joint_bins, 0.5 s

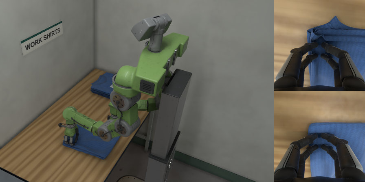R joints -29 -35 23 103 144 111 79, 268 -92 825, 0 0 -100, -7 100 0, 7, tips 18 -11 146, 18 12 147, -18 11 146, -18 -11 146. L joints -11 -9 40 56 146 106 -108, 471 120 824, 0 0 -100, 7 -100 0, 6, tips 18 11 146, 18 -11 146, -18 -11 146, -18 12 146. Torso joints 829. Base. Camera -308 1130 2195, 27 -76 -59, -91 -40 9

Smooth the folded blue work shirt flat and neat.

152 134 133 117 127 131 66 15 128 128 128 128 128 128 128 128 128 128 128 128 134 110 132 145 126 133 157 14 128 128 128 128 128 128 128 128 128 128 128 129 128 128 128 128
